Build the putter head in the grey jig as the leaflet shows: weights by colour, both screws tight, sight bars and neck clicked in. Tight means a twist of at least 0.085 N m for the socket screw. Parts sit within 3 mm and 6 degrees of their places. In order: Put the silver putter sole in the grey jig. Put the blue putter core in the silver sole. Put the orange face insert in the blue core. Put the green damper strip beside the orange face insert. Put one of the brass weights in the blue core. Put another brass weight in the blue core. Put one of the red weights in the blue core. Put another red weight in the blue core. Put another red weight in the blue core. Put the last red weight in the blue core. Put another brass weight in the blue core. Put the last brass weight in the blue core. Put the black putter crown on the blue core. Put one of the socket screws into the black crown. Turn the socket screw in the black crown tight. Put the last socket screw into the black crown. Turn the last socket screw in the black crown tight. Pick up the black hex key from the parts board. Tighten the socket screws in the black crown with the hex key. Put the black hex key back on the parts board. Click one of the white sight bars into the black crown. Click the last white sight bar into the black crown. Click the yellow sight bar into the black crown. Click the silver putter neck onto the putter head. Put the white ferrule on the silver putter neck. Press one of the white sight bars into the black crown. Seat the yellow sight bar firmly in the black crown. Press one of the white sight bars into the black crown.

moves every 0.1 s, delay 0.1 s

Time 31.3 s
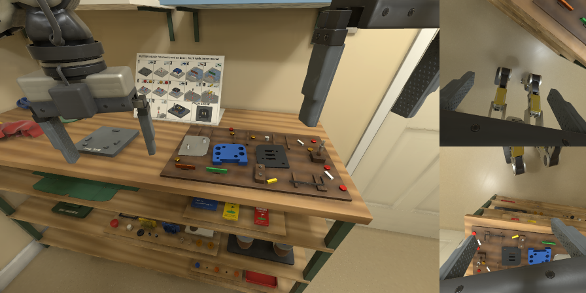C536 R536525291500600500402500482110e597479253 L454548303500600500598500518110e396521271 E490535

hold
R500497500 L500497500
R500490500e500491500 L500490500e500491500
R500482500e500482500 L500482500e500482500
R500477500e500478500 L500477500e500477500
R500476500e499478499 L500475500e501477500
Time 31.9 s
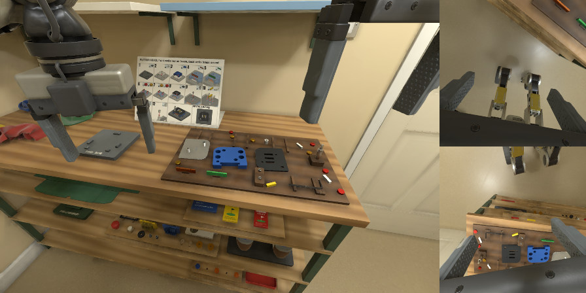C536 R536524291500600500402500482110e597479253 L454547303500600500598500518110e396521271 E490535

R500478500e499479500 L500478500e501479500
R500481500e500480500 L500482500e500481500
R500487500e502482501 L500488500e498484500
hold
hold
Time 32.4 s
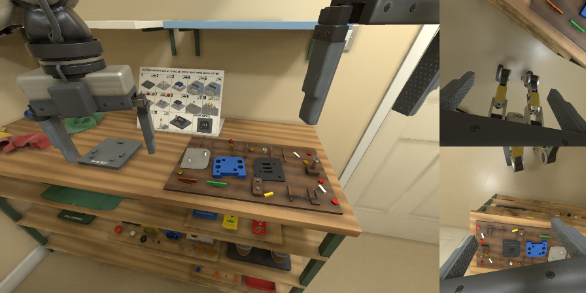C536 R536525291500600500402500482110e597480254 L455549303500600500598500518110e396521271 E490535

L500500500
hold
hold
B500500501
B500500508
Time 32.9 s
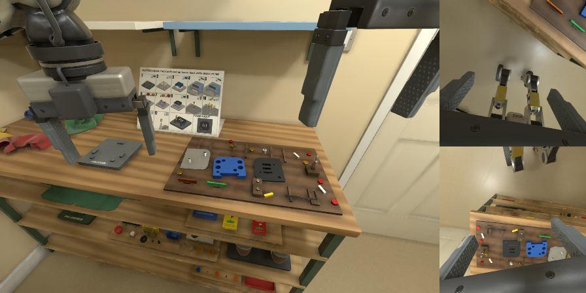C536 R536525291500600500402500482110e597479253 L455549303500600500598500518110e396521271 E490535

B500500518
B500500530
L499500500 B500500541
B500500551
R499500500 L499500500 B500500559
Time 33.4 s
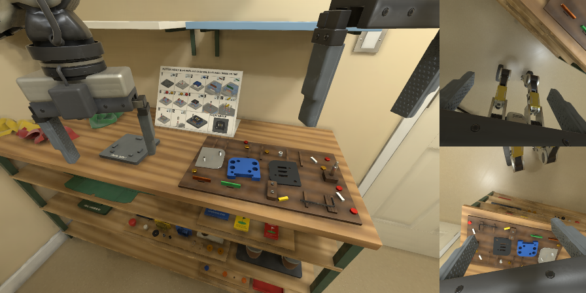C536 R536525291500600500402500482110e597479253 L454549303500600500598500518110e396521271 E490535

B500500566
B500500572
B500500576
L499500499 B500500577
B500500577
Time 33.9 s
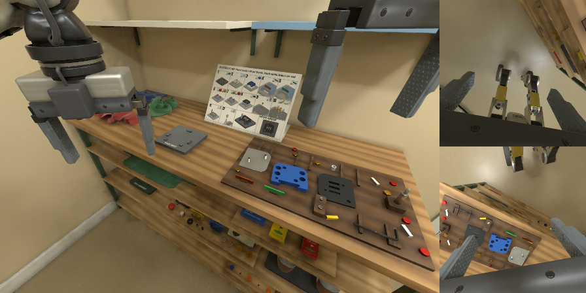C536 R536525291500600500402500482110e598479251 L454549303500600500598500518110e398521274 E490535

B500500576
B500500573
B500500567
B500500560
L501499500 B500500552
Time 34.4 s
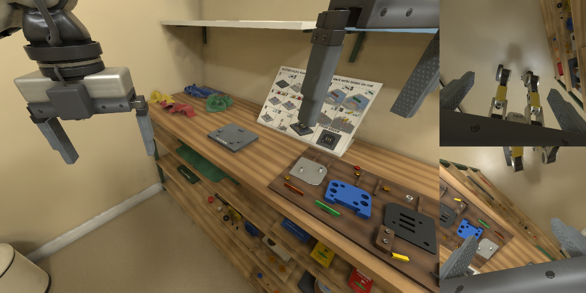C536 R536525291500600500402500482110e597479253 L454549303500600500598500518110e396521271 E490535

B500500543
L501500501 B500500533
B500500521
R501500500 B500500509
L501500500 B504500502
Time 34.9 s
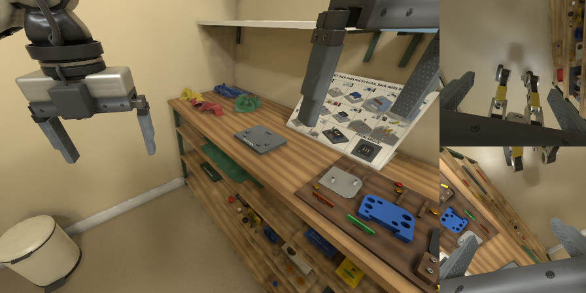C536 R536525291500600500402500482110e597479253 L454549303500600500598500518110e396521272 E490535

B512500500
B522500500
B532500500
B541500500
B549500500
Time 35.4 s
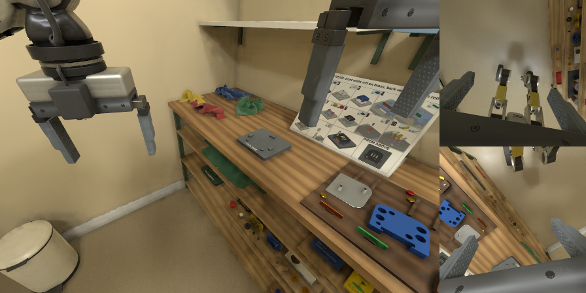C536 R536525291500600500402500482110e597479251 L454548303500600500598500518110e396521269 E490535

B556500501
B561500501
B564500500
B566500500
B567500500
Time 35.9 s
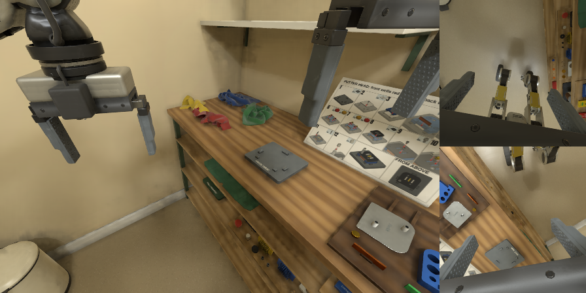C536 R536525291500600500402500482110e597479253 L454548303500600500598500518110e396521271 E490535

B567500500
B565500500
B561500501
B556500501
B549500500
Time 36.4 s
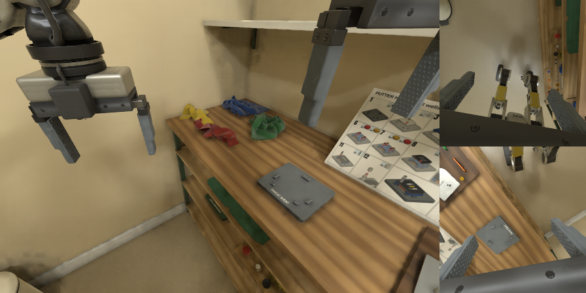C536 R536525291500600500402500482110e597479253 L454549303500600500598500518110e396521271 E490535

B542500500
B533500500
B524500500
B514500500
B505500499
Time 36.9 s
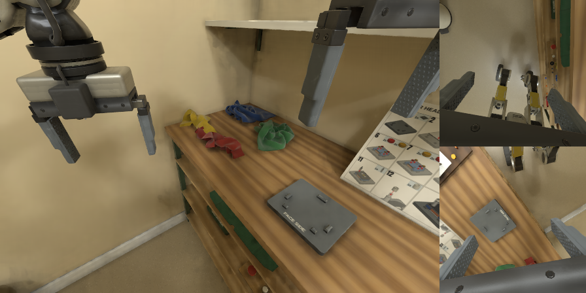C537 R536525291500600500402500482110e597479253 L454549303500600500598500518110e396521271 E490535

B500500492
B499500481
B500500469
L501500501 B500500459
R501500500 B501500449
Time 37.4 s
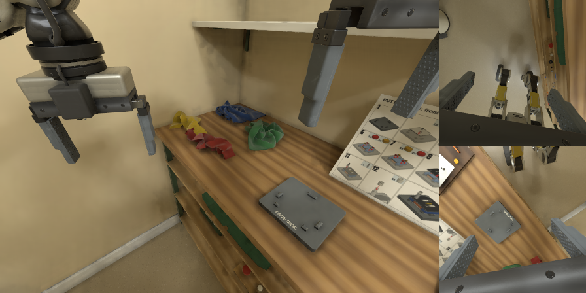C536 R536525291500600500402500482110e597479253 L455549303500600500598500518110e396521271 E490535

B501500440
R501500500 L501500500 B500500433
B500500428
R501500499 B500500425
B500500423
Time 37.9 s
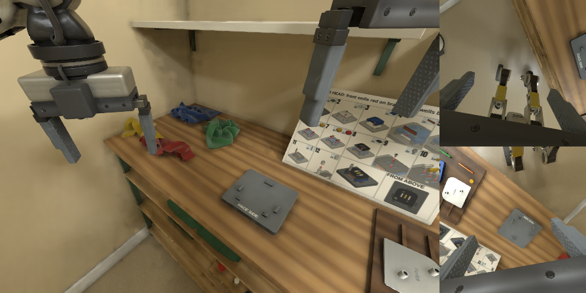C536 R536525291500600500402500482110e597480253 L455548303500600500598500518110e396521272 E490535

B500500423
B500500425
L500500500 B500500430
B500500435
B500500442
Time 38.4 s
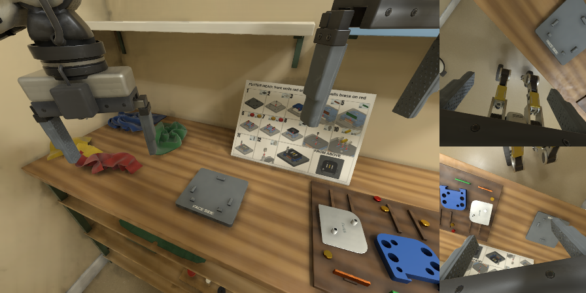C536 R536525291500600500402500482110e597480253 L455548303500600500598500518110e396521272 E490535

B500500451
R499500500 B500500461
L499500500 B500500472
B500500483
R499500500 L499500500
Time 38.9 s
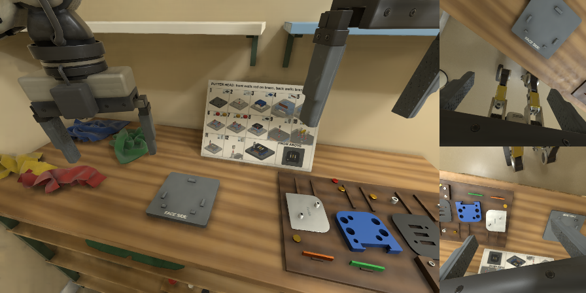C536 R536525291500600500402500482110e597480253 L455548303500600500598500518110e396521272 E490535

hold
hold
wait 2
E496502
E476511
E445526
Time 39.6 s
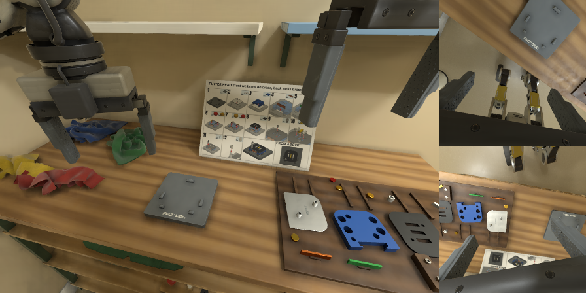C537 R535525291500600500402500481110e597479254 L454548303500600500598500519110e396521270 E489536

E414540
E396549
E398548
E420537
hold
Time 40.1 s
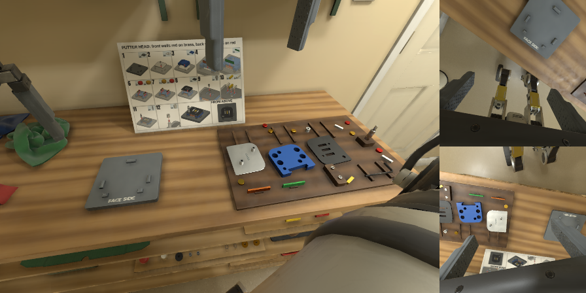C548 R505520302500600500418500443110e576474293 L426543280500600500582500557110e385516227 E466547

hold
hold
hold
hold
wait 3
R501500501500501500500
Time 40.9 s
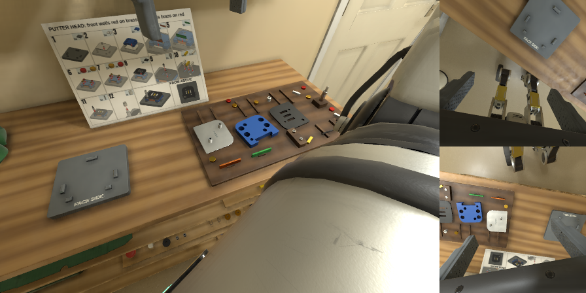C552 R493518303500600500428500431110e564473305 L418541269500600500572500569110e386514210 E456551

R502500504500504501500
R504500508501507501500
R506500511501511502500
R509500514501514503500
R511500517501517503500e515506495
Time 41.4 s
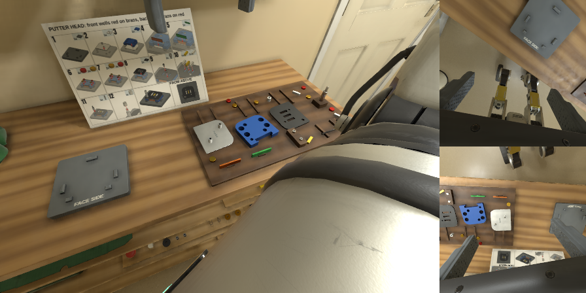C552 R495518307497600501419499441110e567474305 L418542269500600500572500569110e386514210 E456551

R513501519501519503500e516506494
R515502521501522504500e519509496
R518503523500524505500e521512497
R520505524499526505500e521515497
R521508524498528505500e521517497
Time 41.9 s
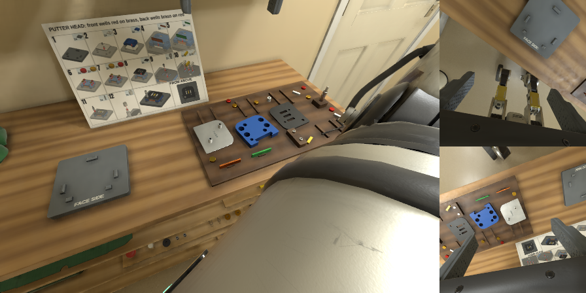C552 R503519318490599504403491478110e576479303 L418542269500600500572500569110e386514210 E456551

R522511524497530505500e522519498
R523513523496531506500e522522499
R522516522495531506500
R520520521494531505500
R518524520493531505500e516528503
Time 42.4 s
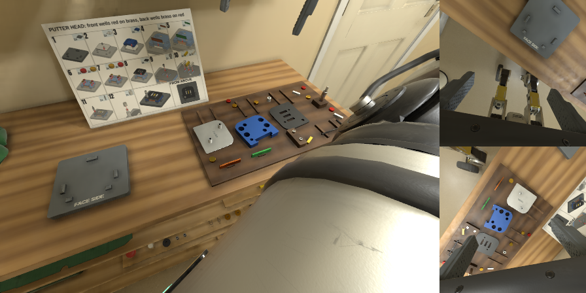C552 R516528332481598503411481541110e590493303 L418542269500600500572500569110e386514210 E456551

R515527517492530504500e514531505
R511529514491529504500e510531507
R506531512490528503500e507530509
R502533510490527502500e504530511
R497534507490525501500e501529512
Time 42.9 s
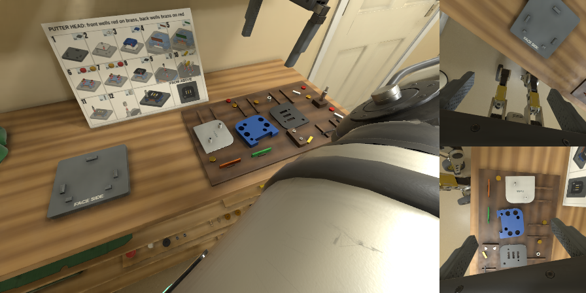C552 R521544340474597498447488584110e596510307 L418541269500600500572500569110e386514210 E456551

R493533505490524500500e497528514
R489532503490522499500e494527516
R485531501491521498500e492526517
R483529499493519496500e488521518
R482527497494517495500e486516519
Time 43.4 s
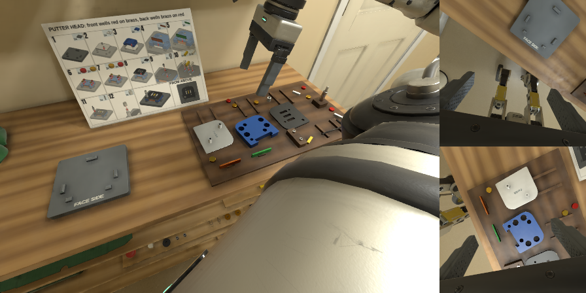C552 R514561341475596492485504599110e592524316 L418541269500600500572500569110e386514210 E456551

R481524496495516495500e485514517
R481521497497516495500e484512516
R482520496498515495500e483510516
R482518496499513495500e483504515 Le501499500
R484515497500512494500e482500514 Le500500499
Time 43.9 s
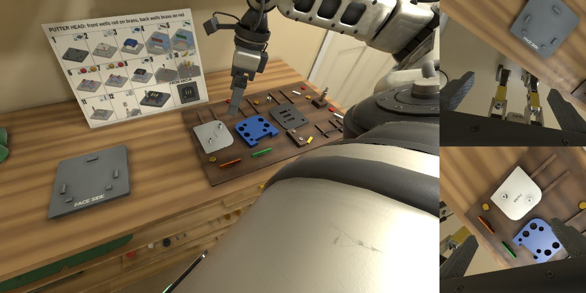C552 R504574339482598492514511598110e583531324 L418542269500600500572500569110e386514210 E456551

R484512498502512494500e481499515
R487511498503511494500e483498512 Le500501500
R490510498503509495500e486497510
R492508499503508496500e487495508 Le500501500
R493507500503508497500e488495506
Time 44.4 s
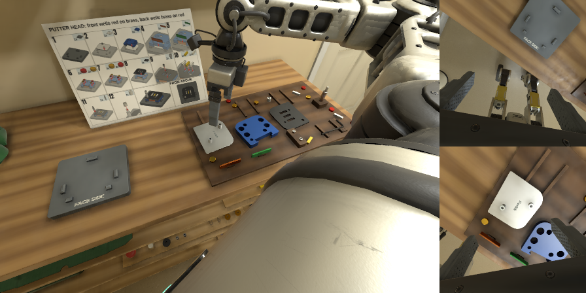C552 R498579338490600499532504595110e575530330 L418542269500600500572500569110e386515210 E456551

R494504501504507497500e490495505
R496503501504505497500e490496505
R497503501503504498500e493496503
R498503500502504499500
R499501500501503499500
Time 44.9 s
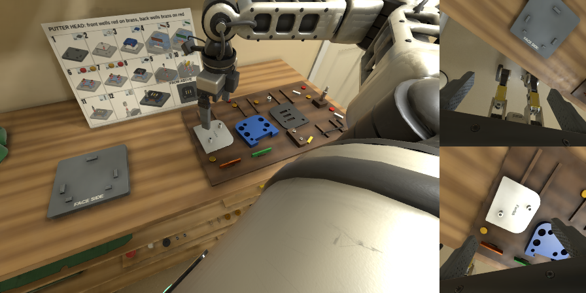C552 R495581339496600506543497590110e570526333 L418541269500600500572500569110e386514210 E456551

R500500500501501499500
hold
hold
R499503502 L498501496
R500507503500500500490 L495503490e497496486
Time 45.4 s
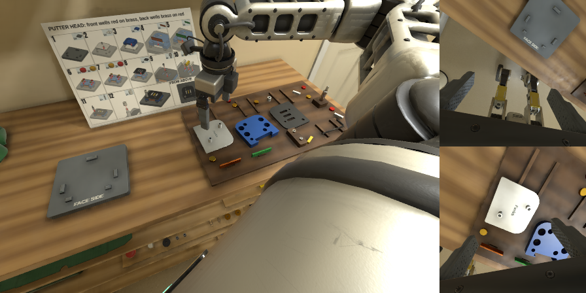C552 R495581339497600507544495590110e569526333 L418541268500600500572500569110e386514210 E456551

R500517505 L489506481500501500500e495492472
R501526507500500500486 L485508473e495491462
R500532507 L482510466500501500500e496493453
R500531506 L480511461500502500500e497502451
R500523504 L479511459e498512452
